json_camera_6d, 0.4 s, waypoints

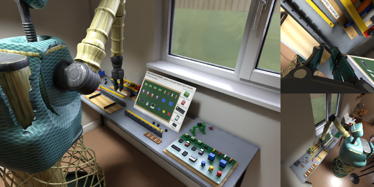R -164 -43 1461, 1 88 47, 96 12 -25, 26. Base. Camera 1515, -1 -88 -47
{"arm": {"position": [-0.164, -0.043, 1.461], "rotation": [0.281, -0.454, 0.846, 0.960, 0.119, -0.255], "gripper": 0.026}, "base": [0.000, 0.000, 0.000]}

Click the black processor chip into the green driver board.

{"arm": {"position": [-0.164, -0.043, 1.461], "rotation": [0.281, -0.455, 0.845, 0.960, 0.120, -0.254], "gripper": 0.026}, "base": [0.000, 0.000, 0.221]}
